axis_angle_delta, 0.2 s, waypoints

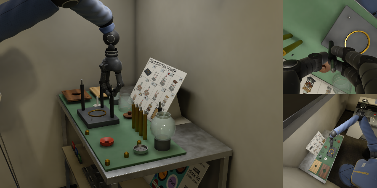R 718 -132 174, 0 0 -100, -65 76 0, 3, tips 0 -13 176, 15 11 177, -15 13 177. Base. Camera 482 -1605 643, 24 92 -31, 97 -25 1

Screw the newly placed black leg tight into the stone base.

position: -0.2 0.0 0.1; rotation: 0.00 -0.01 -1.00 24.3; gripper: 0.0; thumb: 0.0 1.3 -0.6; index: 0.0 -0.9 -0.4; middle: 0.0 -0.9 -0.4
base: 0.0 0.0 0.0
